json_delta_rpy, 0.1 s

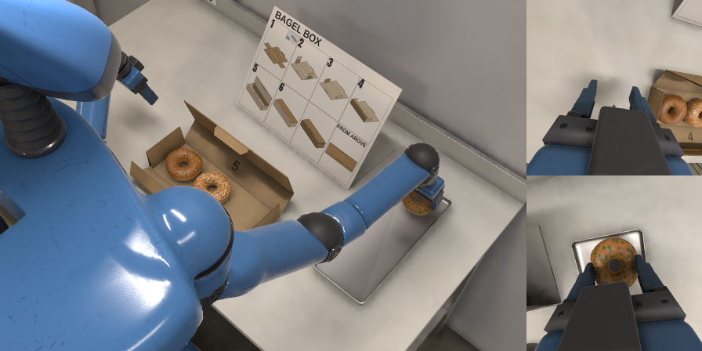R 754 -280 53, 34 0 -94, -1 -100 0, 72. L 493 438 108, 38 -7 -92, -3 -100 6, 60. Base. Camera -171 -586 1356, 44 39 -81, 67 -74 0

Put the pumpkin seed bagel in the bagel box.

{"right": {"position": {"x": -1.0, "y": -0.5, "z": 4.0}, "grip": 0.75}}
